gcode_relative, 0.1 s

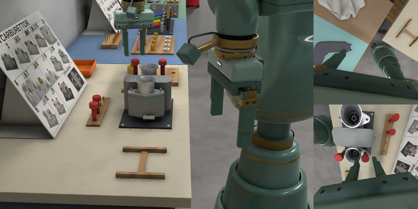R 392 -173 179, 0 0 -100, 100 0 0, 38. L 335 430 222, 0 0 -100, 0 -100 0, 110. Base. Camera 590 1008 529, -20 -89 -40, -98 22 -1

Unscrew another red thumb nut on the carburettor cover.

T1 G91 G1 X-1.0 Y-0.1 Z-2.7 A-0.1 B-0.1 C-8.5 S37.5
